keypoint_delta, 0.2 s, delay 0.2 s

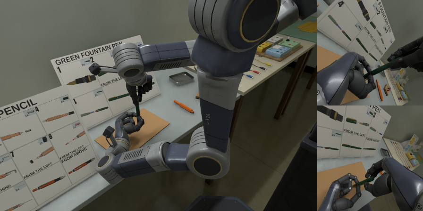R -75 436 613, 4 100 2, 7 -3 100, 10, tips 16 34 124, 24 59 125, 6 58 125, -10 40 66, -21 39 59. L -68 512 621, 72 -6 69, 68 -11 -72, 0, tips 17 -35 106, 19 -56 108, 6 -45 63, -10 -43 57, -20 -38 54. Base. Camera 611, 0 60 80, 100 0 0

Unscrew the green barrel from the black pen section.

R500500502506500505495501496t499499500i500493500m499498500r500500500l500500500 L500500500497500503503499497t502481490i503517488m500500501r500501500l501500500 B500500500
